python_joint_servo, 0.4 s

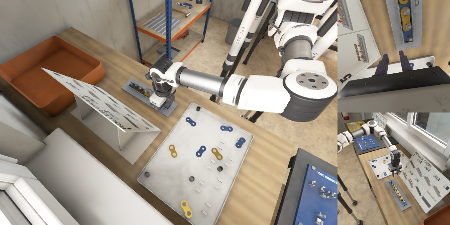R joints -21 96 102 109 88 76 2, 639 -256 886, 1 -1 -100, -100 0 -1, 31. Torso joints 680. Base. Camera 928 -23 1473, -42 -30 -86, -58 81 0
arm.servo_j([-0.359, 1.681, 1.784, 1.905, 1.541, 1.326, 0.036])
arm.gripper.move(0.031)
torso.move(0.680)
base.move(0.000, 0.000, 0.000)

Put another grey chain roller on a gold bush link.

arm.servo_j([-0.590, 1.692, 1.786, 1.906, 1.528, 1.324, 0.269])
torso.move(0.678)
